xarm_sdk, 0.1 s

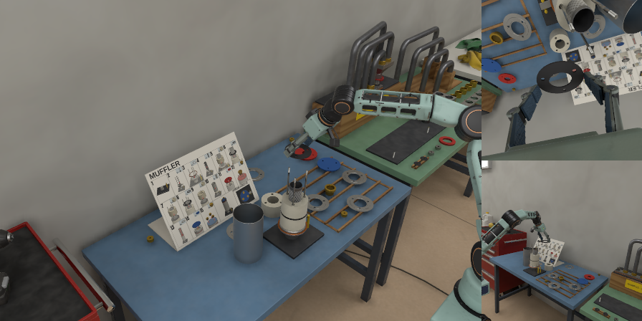R 706 4 342, 55 -1 -84, 1 100 0, 92. Base. Camera -68 1009 1144, 60 -57 -57, -69 -73 0
arm.set_servo_cartesian([705.9, 4.3, 341.6, -179.9, 33.1, 179.5])
arm.set_gripper_position(569)
base.move(0.0, 0.0, 0.0)

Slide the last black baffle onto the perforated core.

arm.set_servo_cartesian([677.8, 38.5, 367.9, -180.2, 31.7, 179.3])
arm.set_gripper_position(534)
base.move(0.1, -0.1, 0.0)
